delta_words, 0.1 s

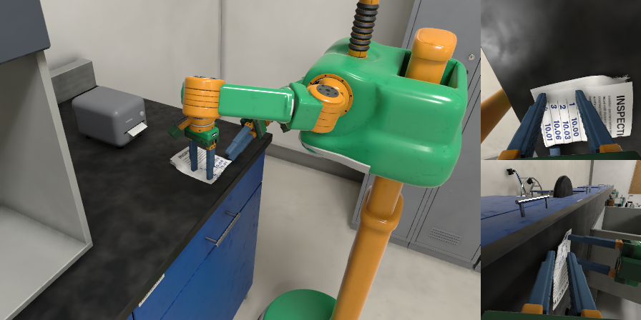R 0 582 875, -57 42 -71, -27 -91 -32, 18. L -75 596 810, 0 100 1, -78 -1 62, 45. Camera 610, 2 57 82, 100 -4 0

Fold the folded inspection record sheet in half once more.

R right 17 up 14 away 21 tipaway 0 L down 2 tipaway 0 open 1
